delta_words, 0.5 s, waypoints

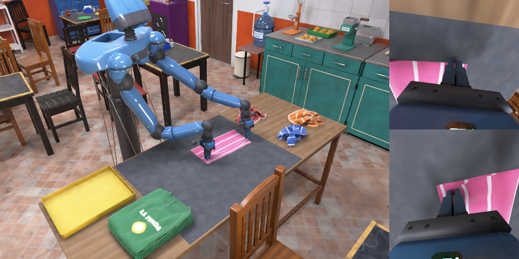R 39 1160 1416, -2 100 -5, -57 3 82, 8. L 320 1158 1620, 13 97 -19, 56 -23 -80, 8. Base. Camera 1981, -2 56 83, 100 3 0

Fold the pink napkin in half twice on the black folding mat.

R right 19 up 3 near 26 tipnear 8 tipright 5 open 16 L right 18 up 5 near 26 tipnear 8 tipright 6 open 16 B500500500
